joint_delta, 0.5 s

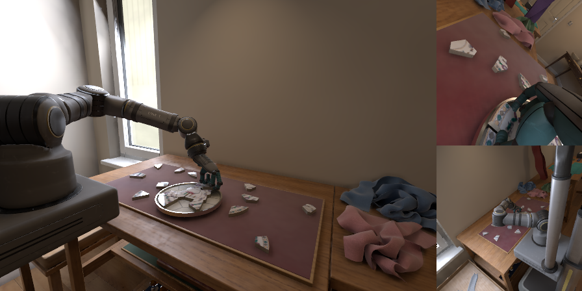R joints -42 79 -76 107 53 51 60, 425 -204 813, 2 2 -100, -29 -96 -3, 19, tips 13 17 91, 14 60 92, 5 37 53. Torso joints 526. Base. Camera -101 -534 1096, 85 49 -22, 50 -87 1

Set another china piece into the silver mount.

R543435528519534490429485t501505499i501495499m500500499
